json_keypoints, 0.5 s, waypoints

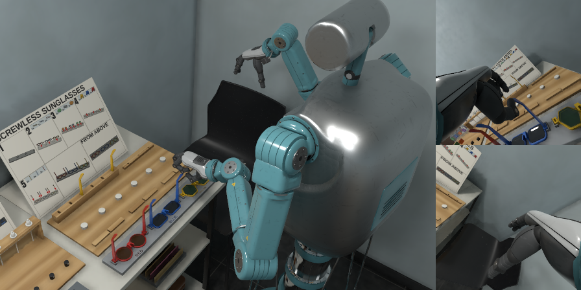R 485 -201 309, 0 0 -100, 100 0 0, 96, tips 15 -12 123, 21 106 124, 4 106 125. L 411 187 158, 49 11 -86, -83 -23 -51, 9, tips 18 -29 106, 18 -64 108, 6 -43 74. Base. Camera -411 990 1264, 49 -58 -65, -72 -69 7
{"right": {"points": [485.2, -201.1, 429.1, 427.3, -201.1, 309.1, 543.3, -201.0, 309.1], "thumb": [15.0, -11.9, 123.1], "index": [21.2, 105.6, 124.3], "middle": [4.0, 106.1, 125.3]}, "left": {"points": [351.3, 173.4, 261.8, 398.3, 183.8, 150.9, 422.8, 190.5, 165.8], "thumb": [17.5, -29.5, 106.4], "index": [17.8, -64.4, 107.9], "middle": [6.2, -43.4, 74.0]}, "base": [0.0, 0.0, 0.000]}

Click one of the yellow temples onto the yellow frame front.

{"right": {"points": [485.3, -201.1, 428.8, 427.3, -201.1, 308.8, 543.3, -201.1, 308.8]}, "left": {"points": [437.0, 201.6, 290.8, 483.4, 212.4, 179.6, 508.4, 219.5, 194.8], "thumb": [17.5, -29.5, 106.3], "index": [17.8, -63.4, 107.7], "middle": [6.2, -43.8, 73.9]}}
